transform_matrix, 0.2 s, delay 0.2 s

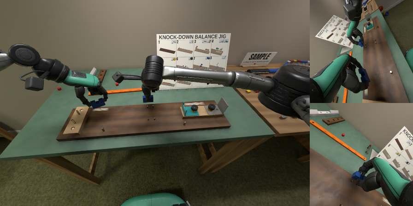R 518 -12 84, 0 0 -100, 100 1 0, 11, tips 15 35 124, 23 60 125, 6 61 125, -10 42 56, -22 42 51. L 480 192 116, 0 0 -100, -39 92 0, 28, tips 15 -17 124, 15 -75 125, 6 -45 63, -10 -43 56, -22 -42 51. Base. Head -5 38. Camera 146 -8 433, 69 -7 -72, -9 -100 1
right matrix: -0.015 1.000 0.005 0.518 1.000 0.014 0.002 -0.012 0.002 0.005 -1.000 0.084; gripper: 0.011; thumb: 0.015 0.035 0.124; index: 0.023 0.060 0.125; middle: 0.006 0.061 0.125; ring: -0.010 0.042 0.056; little: -0.022 0.042 0.051
left matrix: -0.919 -0.394 0.002 0.480 -0.394 0.919 0.000 0.192 -0.002 -0.001 -1.000 0.116; gripper: 0.028; thumb: 0.015 -0.017 0.124; index: 0.015 -0.075 0.125; middle: 0.006 -0.045 0.063; ring: -0.010 -0.043 0.056; little: -0.022 -0.042 0.051
base: 0.000 0.000 0.000
head: -0.088 0.662

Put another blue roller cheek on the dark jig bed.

right matrix: -0.004 1.000 0.001 0.510 1.000 0.004 -0.001 -0.021 -0.001 0.001 -1.000 0.066; gripper: 0.000; thumb: 0.017 0.051 0.118; index: 0.022 0.051 0.122; middle: 0.005 0.052 0.121; ring: -0.011 0.042 0.056
left matrix: -0.951 -0.310 0.001 0.472 -0.310 0.951 -0.005 0.170 0.001 -0.005 -1.000 0.113; gripper: 0.013; thumb: 0.016 -0.030 0.122; index: 0.016 -0.062 0.123; ring: -0.011 -0.042 0.056; little: -0.021 -0.041 0.051
